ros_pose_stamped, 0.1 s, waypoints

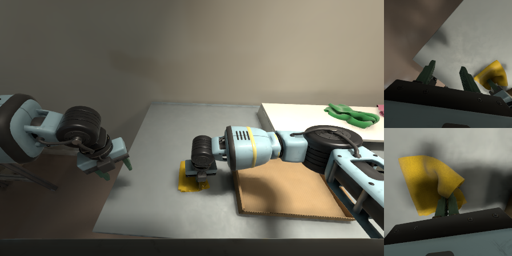R 410 -30 15, 0 2 -100, 8 -100 -2, 4. L 376 243 152, 0 0 -100, 50 -87 0, 60. Base. Head 0 46. Camera 164 0 573, 70 0 -72, 0 -100 0
right_pose: {position: {x: 0.4097, y: -0.0298, z: 0.0151}, orientation: {x: -0.999, y: -0.039, z: -0.002, w: 0.009}}
right_gripper: {position: 0.0039}
left_pose: {position: {x: 0.3757, y: 0.2429, z: 0.1522}, orientation: {x: 0.967, y: 0.256, z: 0.001, w: 0.000}}
left_gripper: {position: 0.0597}
base: {forward: 0.0000, left: 0.0000, turn_left: 0.000}
head: {pan: -0.001, tilt: 0.798}

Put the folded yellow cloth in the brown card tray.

right_pose: {position: {x: 0.4106, y: -0.0292, z: 0.0125}, orientation: {x: -0.999, y: -0.040, z: 0.001, w: 0.010}}
right_gripper: {position: 0.0042}
left_pose: {position: {x: 0.3762, y: 0.2433, z: 0.1527}, orientation: {x: 0.966, y: 0.257, z: -0.001, w: -0.002}}
base: {forward: 0.0000, left: -0.0008, turn_left: 0.000}
head: {pan: -0.008, tilt: 0.800}
